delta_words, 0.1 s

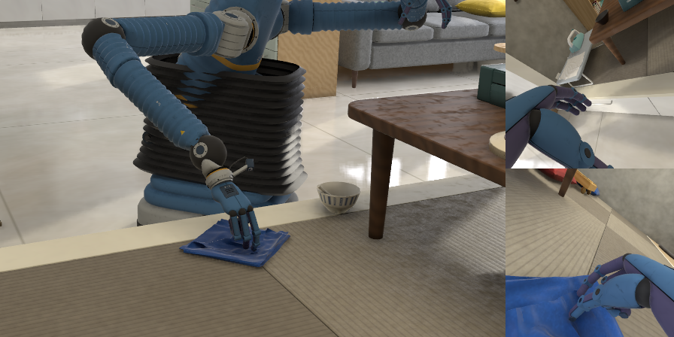R 5 728 1602, 22 97 -6, 38 -14 -91, 8, tips 17 22 144, 23 56 142, 6 34 81, -9 31 71. L 551 322 2448, 0 100 0, -94 0 33, 116, tips 15 27 139, 23 -111 142, 6 -111 142, -10 -112 137. Camera 749, 1 32 95, 100 -2 0

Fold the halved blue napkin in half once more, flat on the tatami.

R right 1 down 5 near 1 tipaway 6 tipleft 3 open 1t498499500i500500500m500500500r500499499 L right 0 tipaway 0
